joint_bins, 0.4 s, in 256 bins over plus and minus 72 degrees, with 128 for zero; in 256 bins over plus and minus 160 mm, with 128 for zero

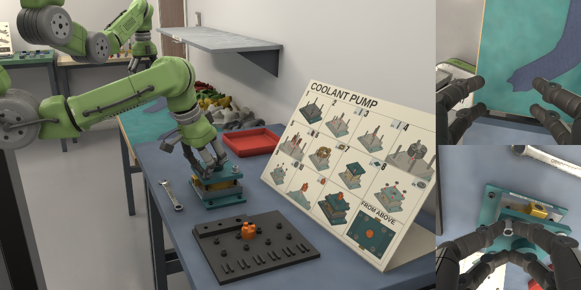R joints -10 -26 42 91 155 105 35, 461 -93 92, 31 20 -93, -55 84 0, 6, tips 19 -11 145, 18 11 145, -18 5 143, -18 -5 143. L joints 59 -9 61 62 117 151 -99, 295 560 172, 0 0 -100, 92 39 0, 55, tips 19 35 146, 18 -36 146, -18 -35 147, -18 35 146. Torso joints 847. Base. Camera 369 -899 481, 13 92 -38, 99 -14 -1

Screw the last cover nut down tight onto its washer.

120 128 125 131 116 126 166 0 127 126 130 128 131 131 128 132 131 128 125 130 128 128 128 128 128 128 128 111 128 128 128 128 128 128 128 128 128 128 128 128 128 128 128 128
